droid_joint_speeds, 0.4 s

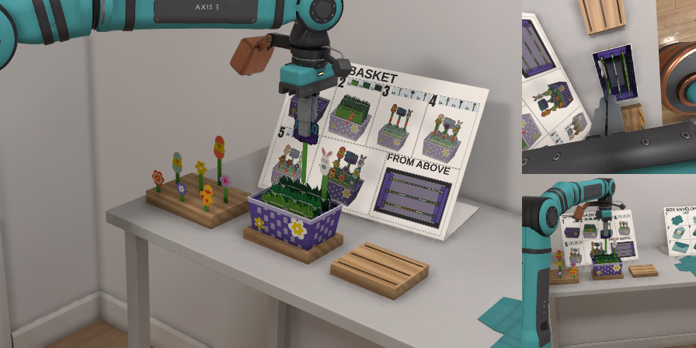R joints 54 7 86 0 87 -121, 456 -541 218, 0 0 -100, -92 39 0, 1. Camera -977 -875 735, 89 26 -38, 29 -96 3

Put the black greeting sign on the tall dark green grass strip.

[-0.01, 0.01, 0.06, 0.00, -0.07, 0.01, 1.00]
